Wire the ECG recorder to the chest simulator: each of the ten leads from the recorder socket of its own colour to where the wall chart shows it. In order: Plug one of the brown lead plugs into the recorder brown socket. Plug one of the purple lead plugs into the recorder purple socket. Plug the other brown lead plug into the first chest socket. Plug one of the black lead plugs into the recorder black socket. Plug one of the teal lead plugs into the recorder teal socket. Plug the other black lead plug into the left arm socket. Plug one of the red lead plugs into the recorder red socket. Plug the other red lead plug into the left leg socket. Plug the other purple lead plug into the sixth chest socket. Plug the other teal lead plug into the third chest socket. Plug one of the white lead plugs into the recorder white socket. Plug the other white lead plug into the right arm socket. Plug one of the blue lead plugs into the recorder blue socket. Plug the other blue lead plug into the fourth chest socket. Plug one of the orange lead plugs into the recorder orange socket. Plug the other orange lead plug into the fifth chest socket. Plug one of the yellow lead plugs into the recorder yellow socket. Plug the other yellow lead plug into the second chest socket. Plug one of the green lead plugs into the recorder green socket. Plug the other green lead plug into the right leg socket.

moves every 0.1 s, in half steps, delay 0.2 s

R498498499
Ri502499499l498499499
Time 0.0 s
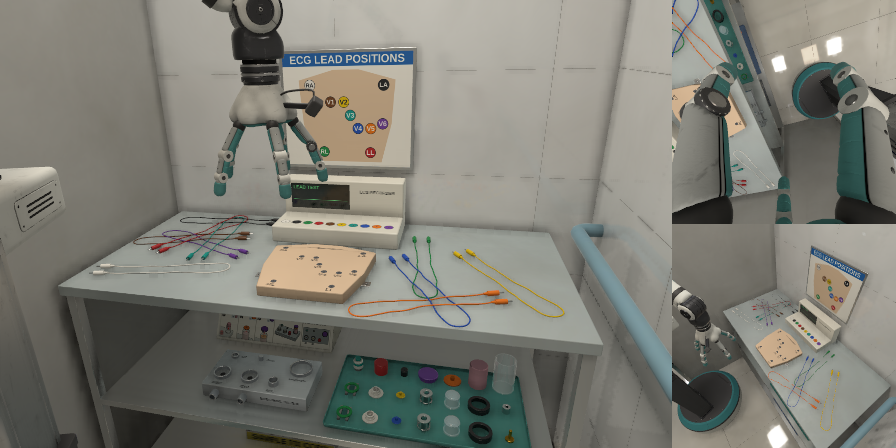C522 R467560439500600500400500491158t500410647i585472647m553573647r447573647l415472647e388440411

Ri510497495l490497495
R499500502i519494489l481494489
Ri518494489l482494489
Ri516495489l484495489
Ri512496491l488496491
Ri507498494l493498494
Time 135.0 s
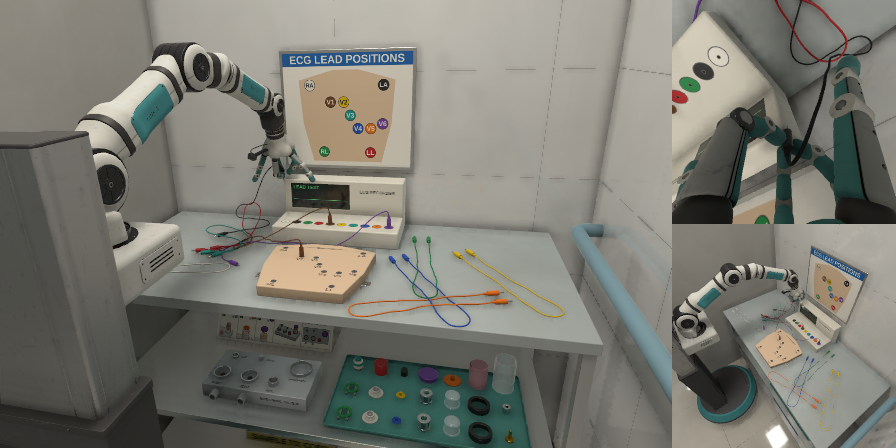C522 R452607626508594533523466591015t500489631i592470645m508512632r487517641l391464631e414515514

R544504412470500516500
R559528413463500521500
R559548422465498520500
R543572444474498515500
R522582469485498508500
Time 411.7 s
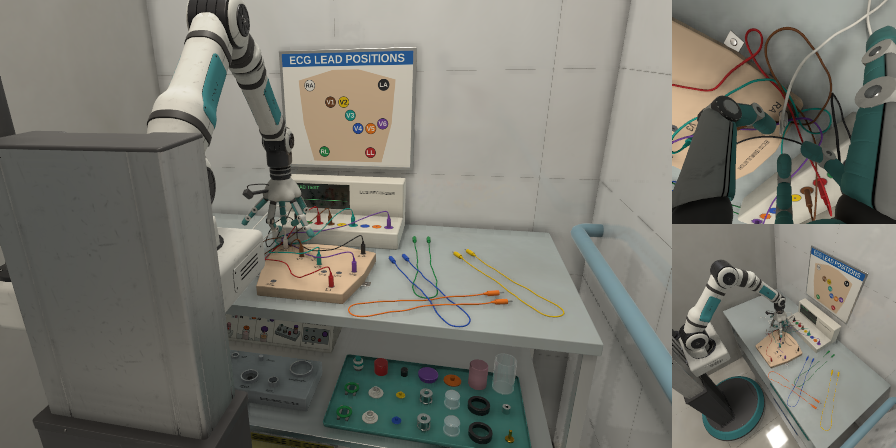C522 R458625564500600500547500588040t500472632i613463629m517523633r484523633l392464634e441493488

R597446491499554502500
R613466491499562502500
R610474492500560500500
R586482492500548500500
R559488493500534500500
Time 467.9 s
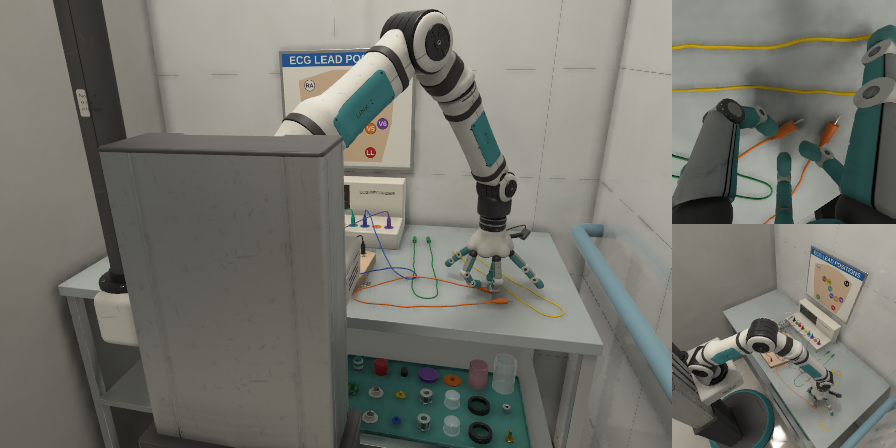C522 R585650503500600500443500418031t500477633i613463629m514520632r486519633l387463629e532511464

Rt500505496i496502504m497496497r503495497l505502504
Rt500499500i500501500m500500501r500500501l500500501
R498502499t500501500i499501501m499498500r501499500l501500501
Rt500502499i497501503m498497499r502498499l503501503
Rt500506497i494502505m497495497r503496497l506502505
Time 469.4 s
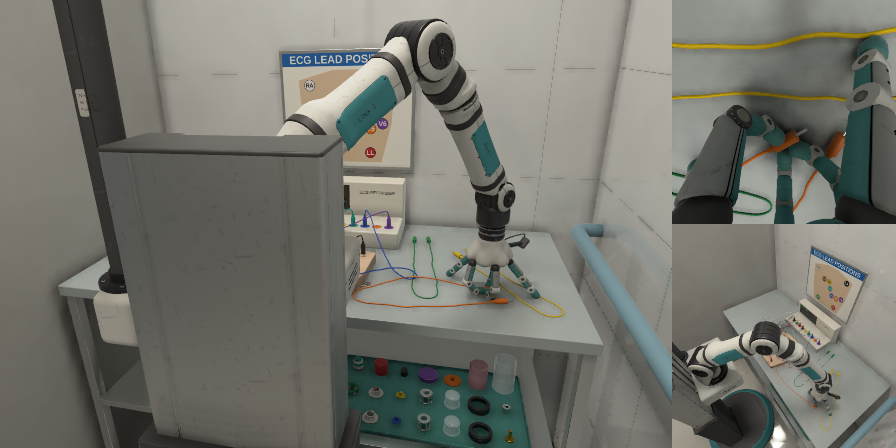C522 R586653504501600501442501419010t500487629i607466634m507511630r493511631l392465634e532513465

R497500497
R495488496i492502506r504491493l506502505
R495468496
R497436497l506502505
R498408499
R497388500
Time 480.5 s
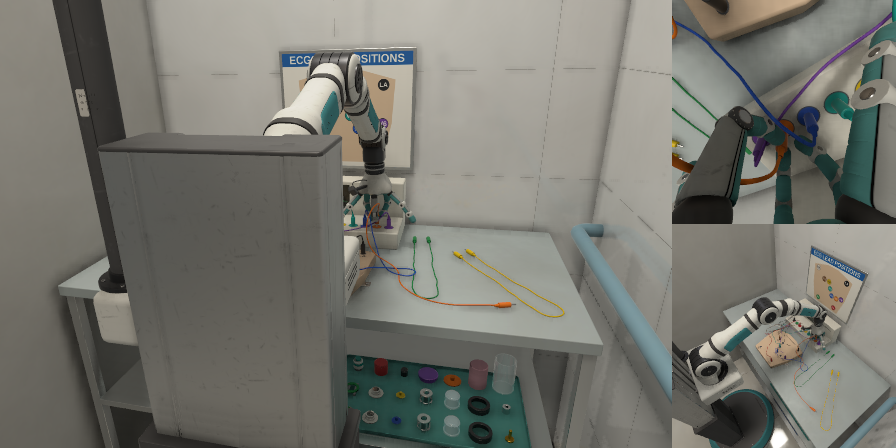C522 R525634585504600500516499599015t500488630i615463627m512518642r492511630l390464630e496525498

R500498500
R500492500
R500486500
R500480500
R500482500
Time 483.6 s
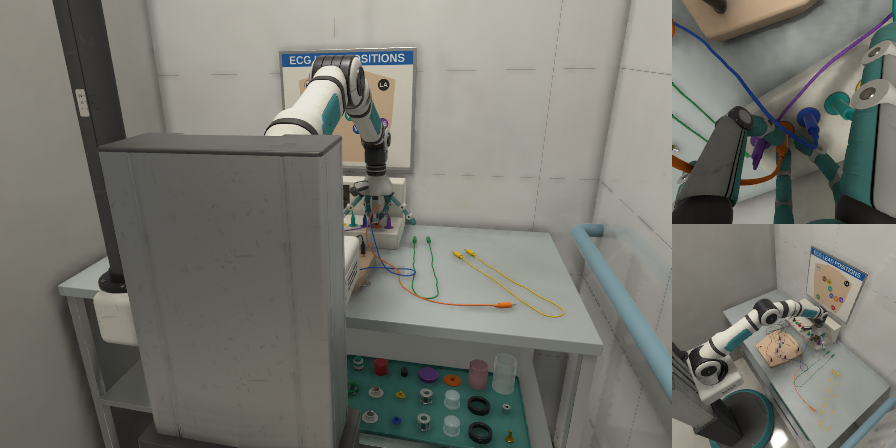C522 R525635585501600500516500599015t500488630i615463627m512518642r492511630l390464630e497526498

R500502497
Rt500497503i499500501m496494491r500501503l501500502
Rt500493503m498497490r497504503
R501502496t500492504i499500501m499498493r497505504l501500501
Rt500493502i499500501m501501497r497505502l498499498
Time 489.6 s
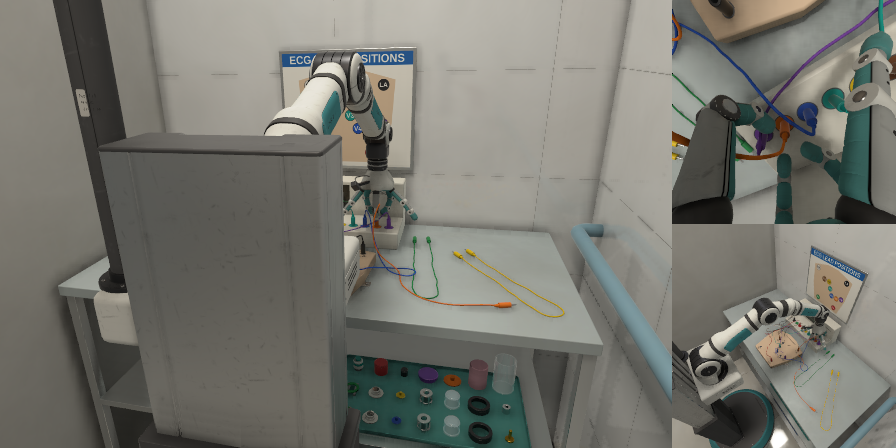C522 R526629585500600500516500599041t500471632i611464631m516523632r484523633l388464629e497523497

R524412466500528500500
R547436427500560500500
R561466402500578500500
R563486399500584500500
R565498397500588500500
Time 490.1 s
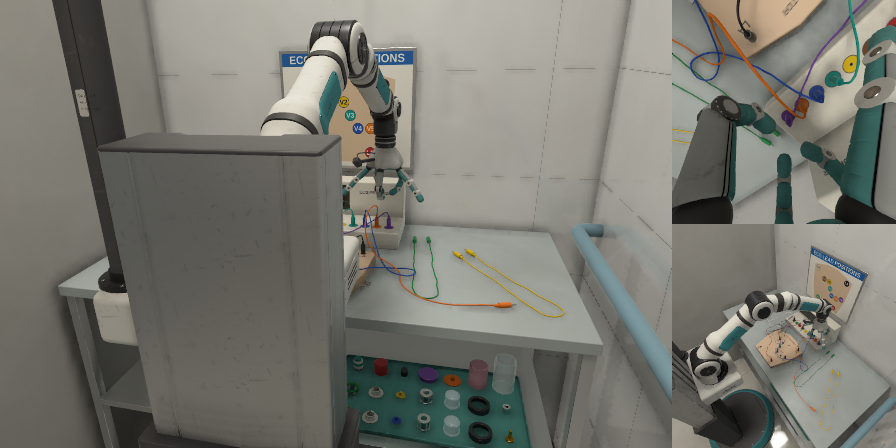C522 R534612572500600500550500586040t500472632i613464629m516523632r484523633l388464629e499507486

R563500396500588500500
R564498394499588502500
R567496397497586500500
R567498397498586499500
R565500397498588499500
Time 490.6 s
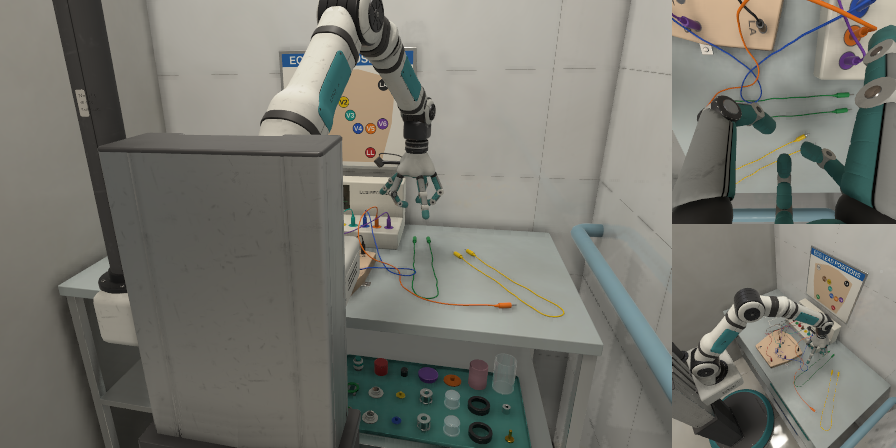C522 R552611545500600500597500522040t500472632i613464629m516523632r484523633l388464629e505496471

R563500393500588500500
R563500393500586500500
R563500393500586500500
R564498394498588499500
R562498395497588500500
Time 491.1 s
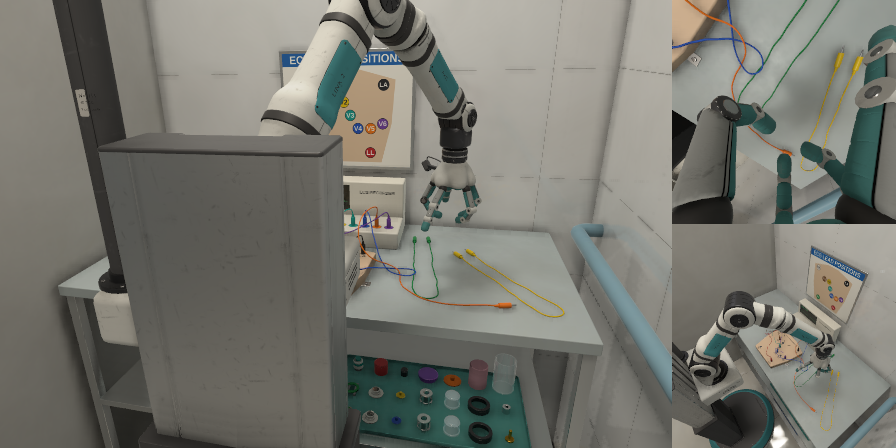C522 R569612517500600501583501444040t500472632i613464629m516523632r484523633l388464629e510490458

R560500399497586500500
R558512402498584499500
R555526408498578499500
R543552429500560500500
R529578454500538500500
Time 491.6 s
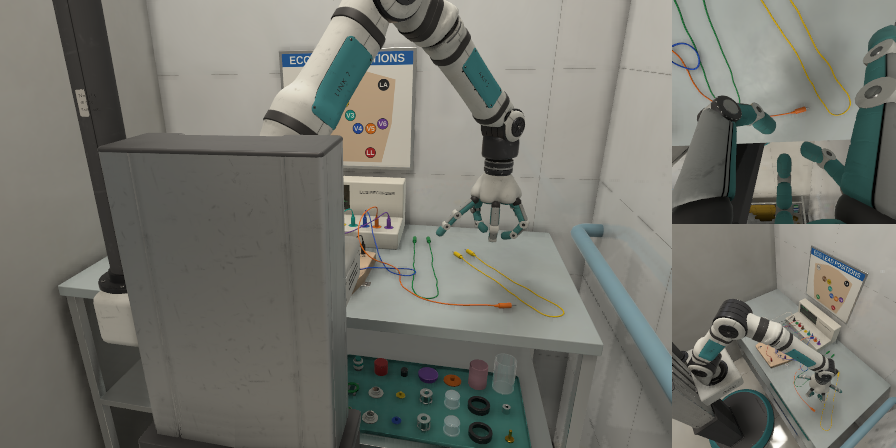C522 R586615491500600500519500402040t500472632i613464629m516523632r484523633l388464629e517490448

R515590476498518499500
R505588491
R498574496
R498560496
R500536497501500498500
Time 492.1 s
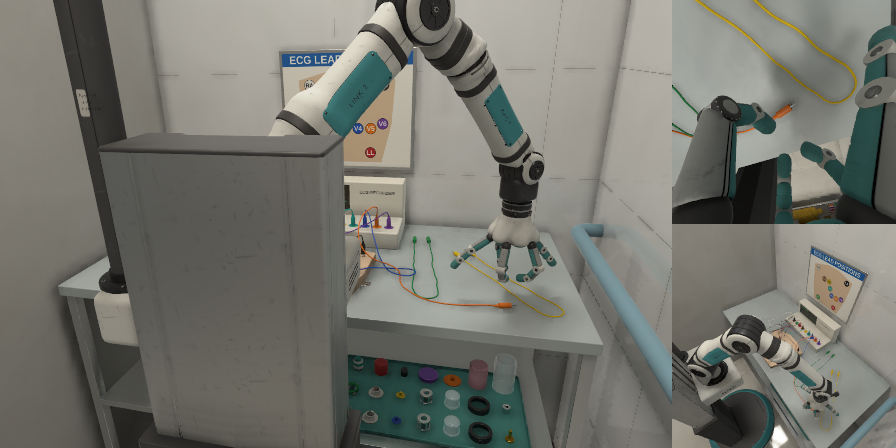C522 R590637484499600500501500400040t500472632i613464629m516523632r484523633l388464629e529500451

hold
hold
hold
hold
hold
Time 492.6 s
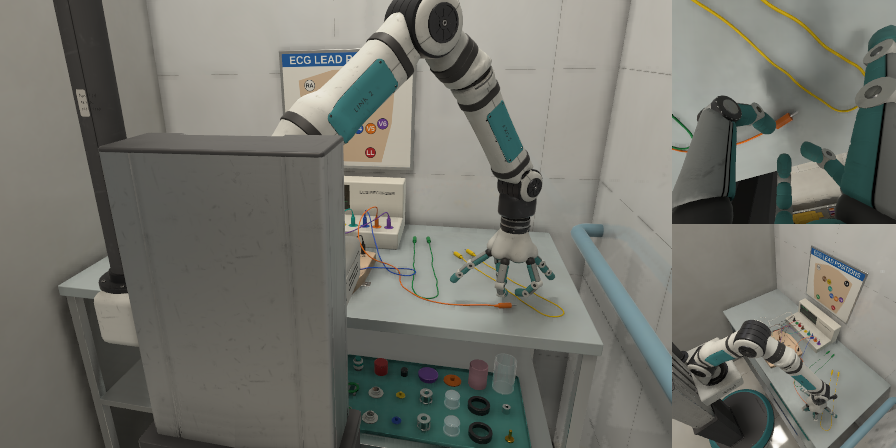C522 R591641484500600500501500400040t500472632i613464629m516523632r484523633l388464629e531502452

R497498500
hold
R496498499
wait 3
R497522497t500503500m499498500r501497500
R495544496t500505500m498496500r503496500
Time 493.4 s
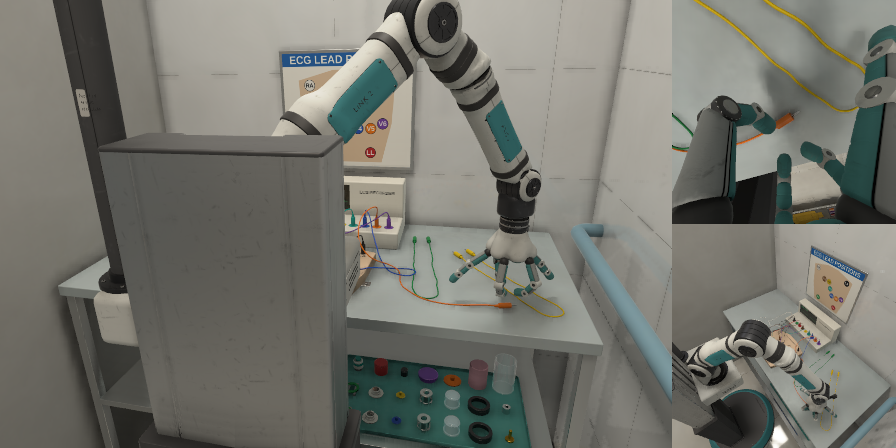C522 R590641484500600500501500400040t500472632i613464629m516523632r484523633l388464629e531502452

R495550496r503496500
R495540496t500504500m498496500r503496500
R495530496t500504500m497496500r502497500
R497520497t500500499i499500501m499499499r501499499
R498510499t500505496i496501504m497496497r504495496l501500501
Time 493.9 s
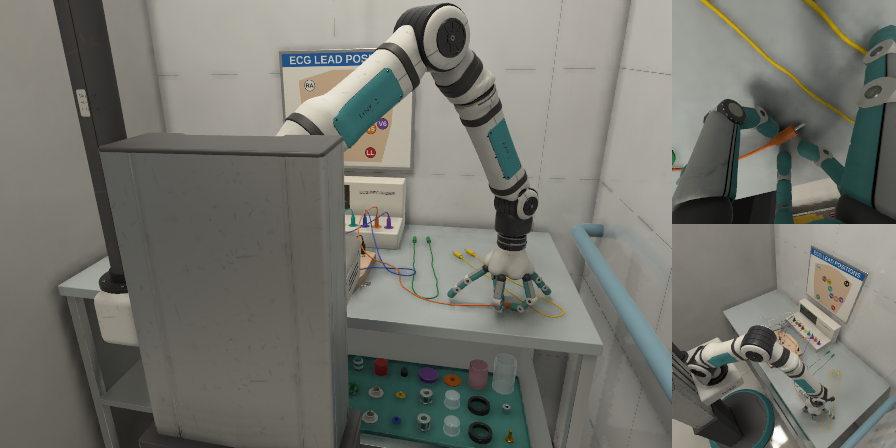C522 R589653484500600500501500400028t500478632i613464629m514518632r487518633l388464629e536509455

Rt500501501i499500500m499499501r501499501l499500500
Rt500502500i498500502m499498500r501498500l500500501
R498500499500502500500t500504498i496501504m497496498r502497498l504501504
Rt500507495i494502506m496494496r504494496l506502505
Rt500505498i492503507m497496498r503496498l506502506
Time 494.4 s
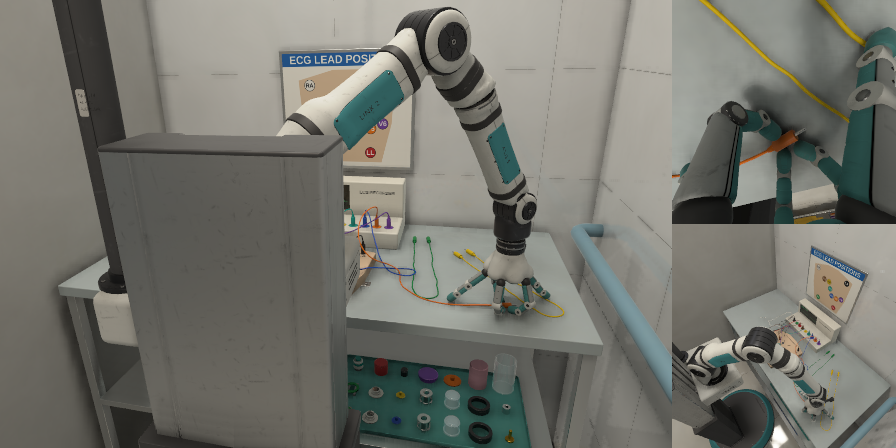C522 R590654484501600500500500400020t500482631i612463630m511515631r490514631l388464630e536509455

Rt500497504i501500499m502502503r498502503l498499498
Rt500496504m502502503r498502503l498499498
R494502498t500502500i500500499m499498500r501498500l502500501
Rt500508494i496501503m495494495r505494495l505502505
Rt500510493i493502506m494492494r506493494l506502505
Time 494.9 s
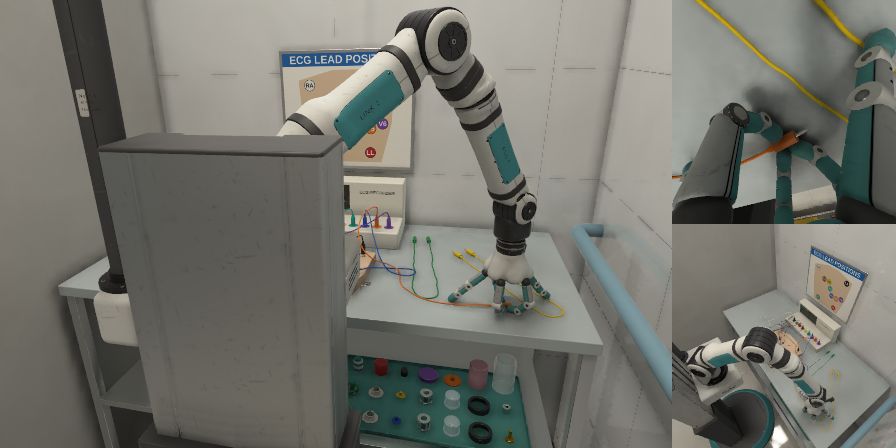C522 R590654484501600501500501400016t500483631i611464631m510513631r491513631l389464630e536509455

Rt500508495i492503507r505493495l506502505
Ri491503507m496494496l506502505
Rl506502505
Rt500508496i492503507l506502505
Rt500508495m496493495l506502505
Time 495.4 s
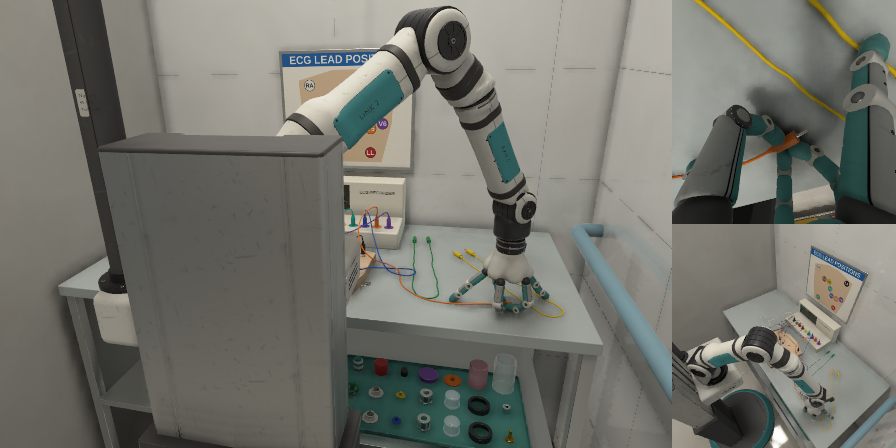C522 R590653484502600501500501400010t500487629i607465634m507511630r493510630l392465633e536509455

hold
hold
R495490496
R495470496t500508494i492502506m495493495r505493495l506502505
R497436497l506502505
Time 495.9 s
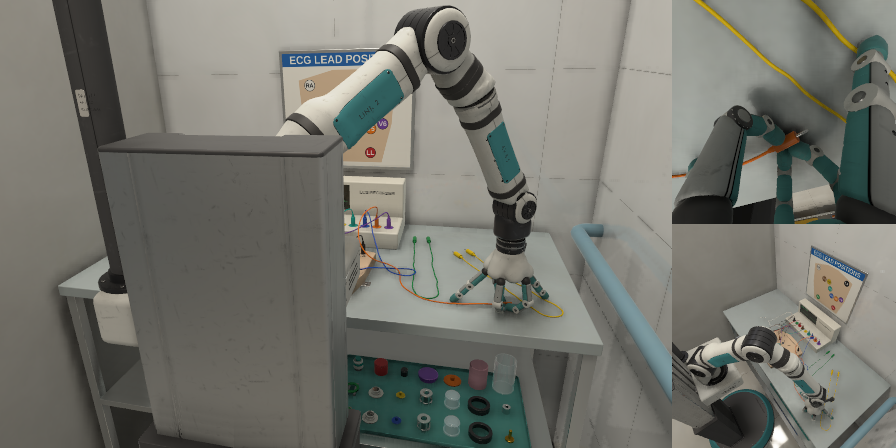C522 R590652484501600501500501400010t500487630i606466636m507511630r493511630l394466636e535508454

R498406499
R496384499500498500500
R493376505499494502500
R491380526499474502500
R487394549499452502500
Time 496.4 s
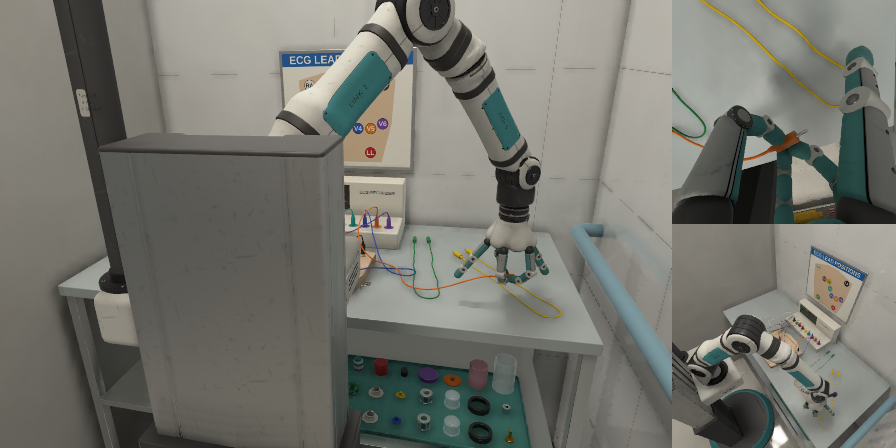C522 R589628484501600500502500400009t500487630i600467640m507511631r493510631l400468640e524495449

R483428575500432500500
R483464588500420500500
R482488595500414500500
R482496595499414502500
R483498593502414501500
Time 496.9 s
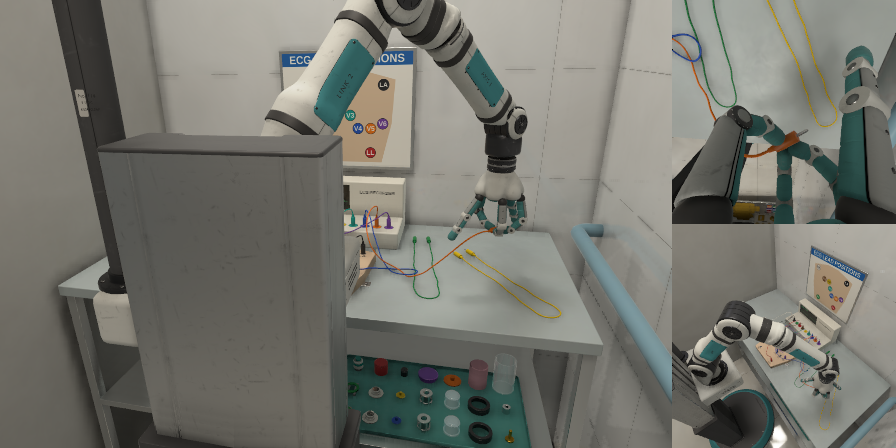C522 R585612504501600500560499420009t500487630i600467640m507511631r493510631l400468640e517492454

R483498591502412501500
R481498589502412501500
R480498591501414498500
R477498591501414498500
R476496593500412500500
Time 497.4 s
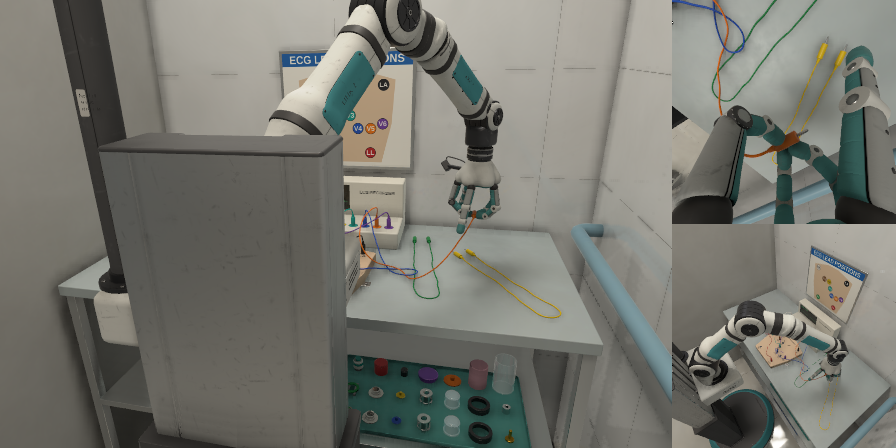C522 R580612529500600500599500489009t500487630i600467640m507511631r493510631l400468640e517499466

R476496598500414497500
R475498603499418492500
R474498607499428483500
R473496608500440476500
R471494607502450470500
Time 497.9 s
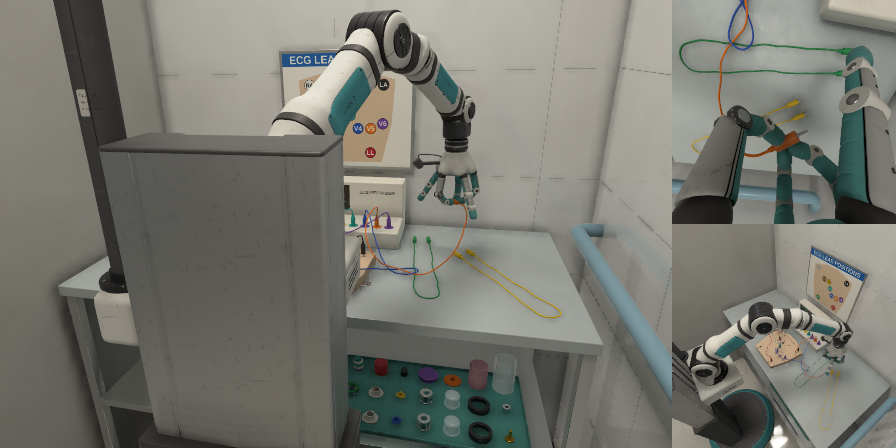C522 R574612556507600500579495561009t500487630i600467640m507511631r493510631l400468640e515510480

R471494607505456467500
R470494609507458467500
R470494609509458468500
R469496600512460471500
R471496589511466475500
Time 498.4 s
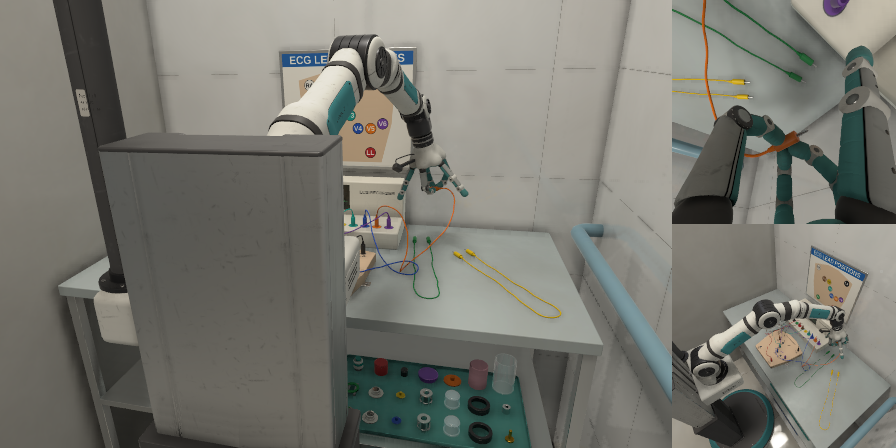C522 R567610587532594511542475587009t500487630i600467640m507511631r493510631l400468640e505519491

R474498567507480485500
R478502544505490494500
R486504520
R495500503501500498500
hold
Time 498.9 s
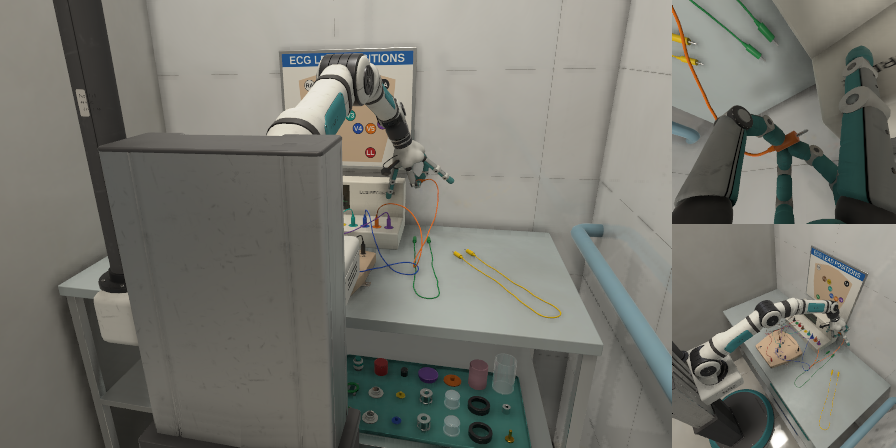C522 R560611603540589523523466591009t500487630i600467640m507511631r493510631l400468640e501526497

hold
hold
hold
R503498497
R504498495
hold
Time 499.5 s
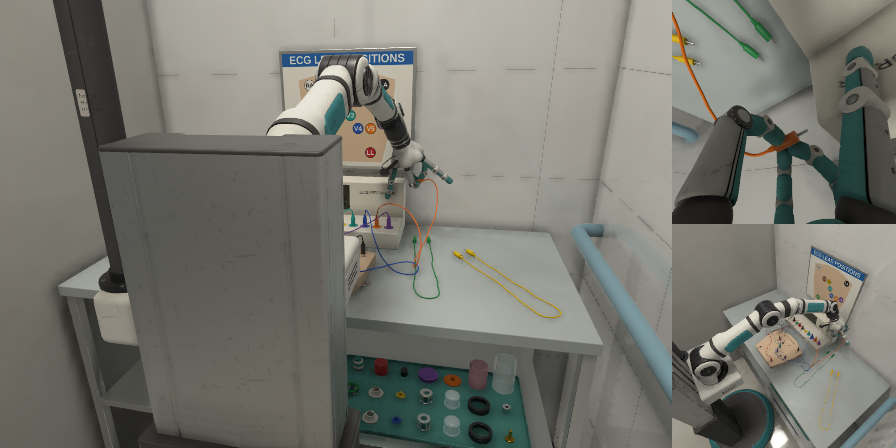C522 R560611603541588523523466591009t500487630i600467640m507511631r493510631l400468640e501526497

hold
hold
Rt500509494i504499497m503504499r505492494l496499497
Rm505506504
Rm505505505
Rt500507495i504499497m502500503l496499497
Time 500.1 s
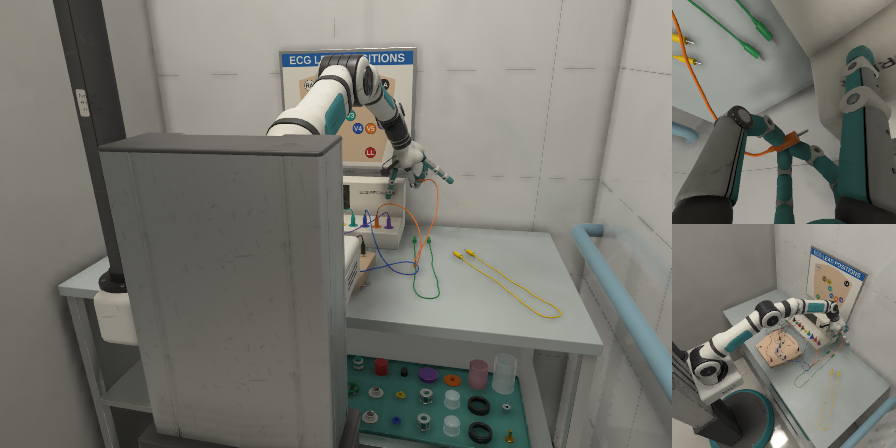C522 R561611603541588523523466591011t500489630i602467638m509514631r494511631l398467639e501526497

Ri504499497m499497501l496499497
Ri504499497m498498501l497498497
Ri504499497l497498497
hold
hold
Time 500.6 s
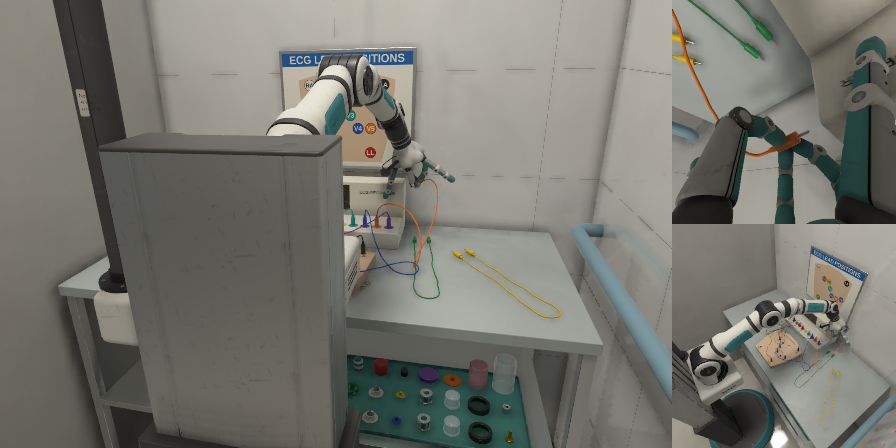C522 R561611603541588522523466591012t500489630i607465634m510514636r494512631l394465635e501526497

R490500497i504499497m500500502l496499497
R480502496m499498502l496499496
R478500495502498504500m500499502
R483496496502496507500i503499497m501501503l497499496
R490492497503496508500i503499496m502503503l498500497
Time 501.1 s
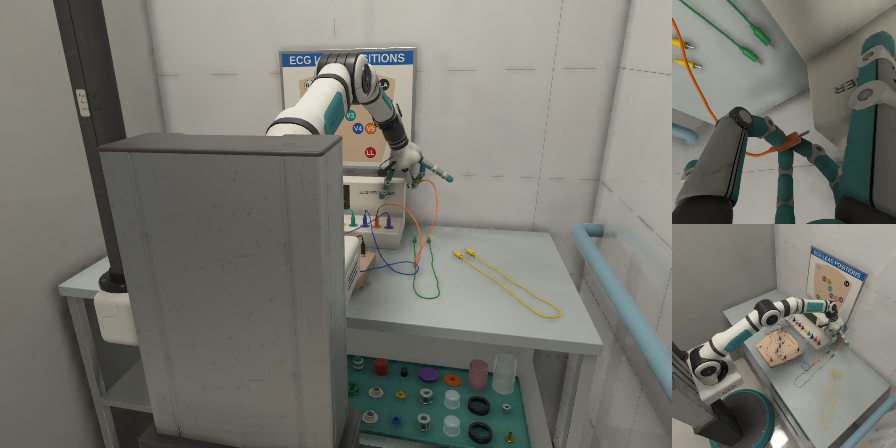C522 R557612603540589523523466591011t500489630i611464631m510514638r494512631l389464631e500524497

R491490498504496511500i503499496m502503503l500500499
R491490498502496513500
R493488496502496513500
R491490498504494514500
R491490498504494514500
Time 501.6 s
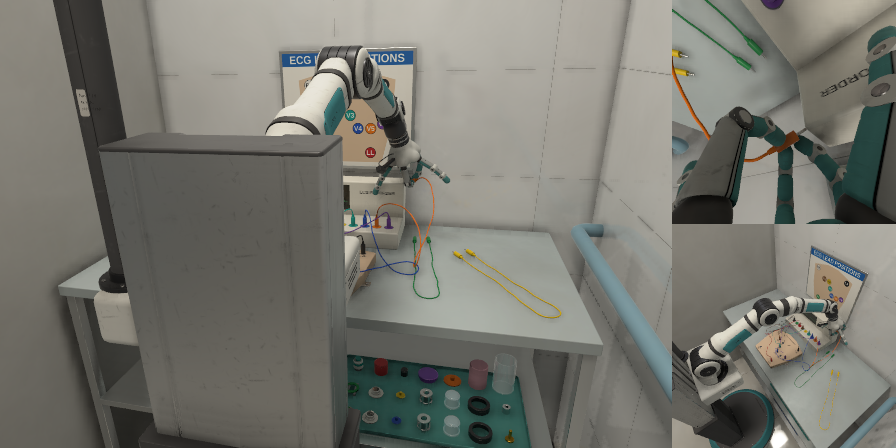C522 R555610602530592526523466591014t500489630i612464629m512517642r494511631l390464631e501521495

R490490497504496514500
R489490498502496513500
R490492499502494513500
R492494501505494512500
R490496499505496512500
